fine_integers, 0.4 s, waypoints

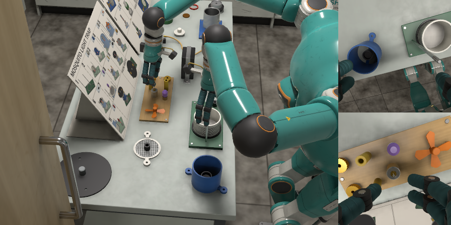R 595 -125 90, 2 5 -100, 26 97 5, 33, tips 0 -26 146, 12 24 146, -12 24 146. L 401 148 226, 0 -1 -100, -32 -95 1, 104, tips 0 61 145, 12 -60 147, -12 -60 146. Base. Camera 444 1130 1140, 5 -72 -69, -100 -8 1
59490,-12494,8982,4052,31040,769,3275,0,-2552,14554,1151,2433,14616,-1152,2433,14616,40098,14845,22566,30932,-5116,63,10394,0,6136,14549,1152,-5973,14654,-1151,-5964,14639,0,0,0

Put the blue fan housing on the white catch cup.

59516,-12526,8961,4054,31043,758,3312,0,-2595,14529,1152,2469,14625,-1152,2469,14625,39520,21822,20566,31420,-627,58,10428,0,6183,14535,1151,-6010,14648,-1152,-6001,14633,30,-16,1
